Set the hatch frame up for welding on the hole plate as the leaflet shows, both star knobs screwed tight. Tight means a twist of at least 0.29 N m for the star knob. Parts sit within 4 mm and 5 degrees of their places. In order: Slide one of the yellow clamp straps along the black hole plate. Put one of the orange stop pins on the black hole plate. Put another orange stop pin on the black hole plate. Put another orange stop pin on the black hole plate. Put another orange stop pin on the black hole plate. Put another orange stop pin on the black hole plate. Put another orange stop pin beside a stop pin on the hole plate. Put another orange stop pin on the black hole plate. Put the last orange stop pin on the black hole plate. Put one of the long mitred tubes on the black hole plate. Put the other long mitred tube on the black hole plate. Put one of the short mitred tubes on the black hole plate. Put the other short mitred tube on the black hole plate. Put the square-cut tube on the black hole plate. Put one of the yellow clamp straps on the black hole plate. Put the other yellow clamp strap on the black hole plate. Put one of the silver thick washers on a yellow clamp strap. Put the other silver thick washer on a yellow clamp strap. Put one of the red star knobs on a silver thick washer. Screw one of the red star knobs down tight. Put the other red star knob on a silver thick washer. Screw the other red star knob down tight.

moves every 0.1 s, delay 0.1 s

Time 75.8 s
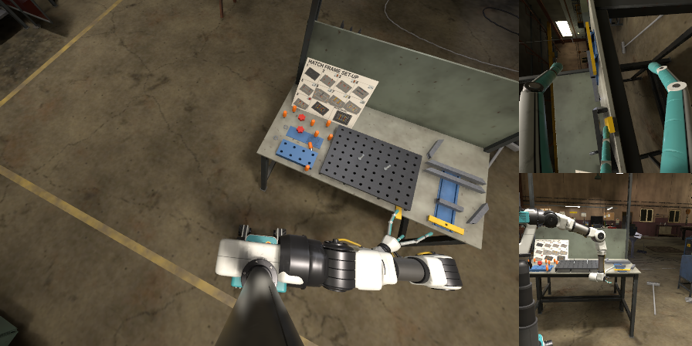C569 R697784282584516551459580543175t500404700i584548699m418551700e638682235

R499491499m513504502
R499491499494499500500m511504501
R499491499492499502500m509504501
R499491500490500503500m506504500
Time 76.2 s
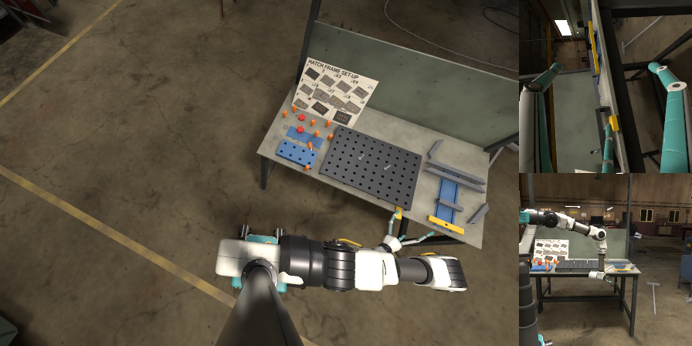C569 R697781282584518551458582540175t500404700i584548699m427554701e640677234

R499491500489500504500m501500500
R500491500489500504500m499498500
R501491500489500504500m497498500
R500491501490500504500m496498500
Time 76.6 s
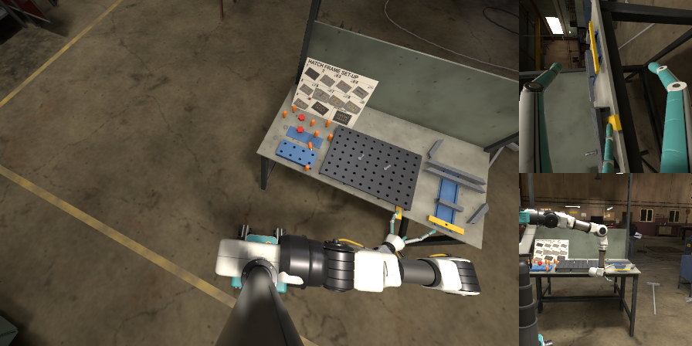C569 R696780282583526549455583532175t500404700i584548699m427554701e641671233

R499491501490500504500m493497499
Rm493496499
R499495500m494497499
hold
